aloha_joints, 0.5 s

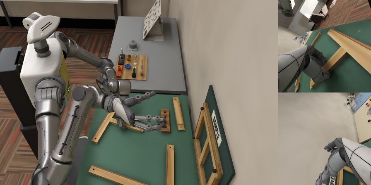R joints -2 81 53 134 -147 89 -32, 479 -530 575, 99 -1 12, 0 -100 -10, 104, tips 9 -10 133, 25 112 135, 7 113 135, -11 113 131. L joints 41 20 -64 119 58 -66 -39, 415 -138 20, 23 -21 -95, 54 84 -6, 25, tips 15 -31 134, 25 -71 135, 6 -72 135, -11 -47 60. Torso joints 730. Base. Camera 313 -1030 1137, 15 71 -69, 98 -20 1
[0.724, 0.356, -1.108, 2.077, 1.013, -1.149, -0.674, 0.24, 0.015, -0.031, 0.134, 0.025, -0.071, 0.135, 0.006, -0.072, 0.135, -0.011, -0.047, 0.060, -0.031, 1.420, 0.929, 2.345, -2.564, 1.551, -0.566, 1.00, 0.009, -0.010, 0.133, 0.025, 0.112, 0.135, 0.007, 0.113, 0.135, -0.011, 0.113, 0.131, 0.730, 0.000, 0.000, 0.000]

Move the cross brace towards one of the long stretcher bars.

[0.693, 0.381, -1.123, 2.138, 0.982, -1.158, -0.647, 0.09, 0.016, -0.049, 0.129, 0.024, -0.062, 0.133, 0.006, -0.063, 0.132, -0.011, -0.047, 0.060, -0.032, 1.420, 0.928, 2.344, -2.565, 1.550, -0.566, 1.00, 0.009, -0.010, 0.133, 0.025, 0.112, 0.135, 0.007, 0.113, 0.135, -0.011, 0.113, 0.131, 0.730, 0.000, 0.000, 0.000]
